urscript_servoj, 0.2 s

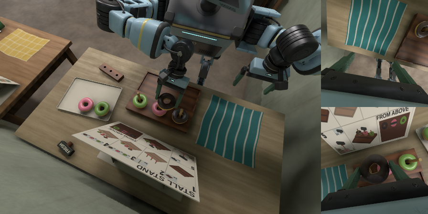R joints 148 19 -98 104 82 -86 93, 547 -41 972, 50 -6 -86, -12 -99 0, 80. L joints 145 57 -78 119 -64 110 -112, 402 261 1026, 0 0 -100, 0 -100 0, 110. Torso joints 305. Base. Camera 821 25 1509, -40 -14 -91, -34 94 0
servoj([2.5792, 0.3240, -1.7063, 1.8199, 1.4309, -1.4950, 1.6171]) # right
rq_move(71) # right
servoj([2.5242, 0.9948, -1.3540, 2.0812, -1.1199, 1.9131, -1.9538]) # left
rq_move(0) # left
set_torso([0.305])
set_base([0.000, 0.000, 0.0000])

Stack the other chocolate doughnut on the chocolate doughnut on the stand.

servoj([2.5692, 0.2141, -1.6926, 1.7490, 1.4336, -1.4909, 1.6214]) # right
rq_move(75) # right
